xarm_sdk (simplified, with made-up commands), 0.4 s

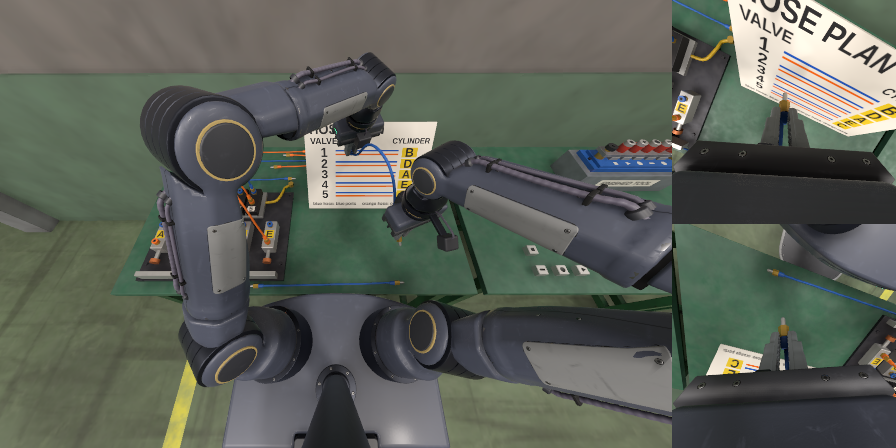R 284 -153 246, 6 2 -100, -40 92 -1, 10. L 528 -43 277, 28 10 -95, 36 -93 1, 10. Base. Head 0 60. Camera 39 -1 715, 50 0 -87, 0 -100 0
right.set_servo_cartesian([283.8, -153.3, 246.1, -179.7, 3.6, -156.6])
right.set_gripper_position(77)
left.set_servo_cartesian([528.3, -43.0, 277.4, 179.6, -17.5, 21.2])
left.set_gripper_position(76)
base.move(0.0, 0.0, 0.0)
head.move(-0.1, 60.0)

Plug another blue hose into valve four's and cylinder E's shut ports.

right.set_servo_cartesian([330.7, -42.6, 261.9, -180.0, 6.5, -149.7])
right.set_gripper_position(1)
left.set_servo_cartesian([539.1, 80.9, 283.6, 179.9, -8.5, 42.2])
left.set_gripper_position(1)
base.move(0.0, -0.1, 0.0)
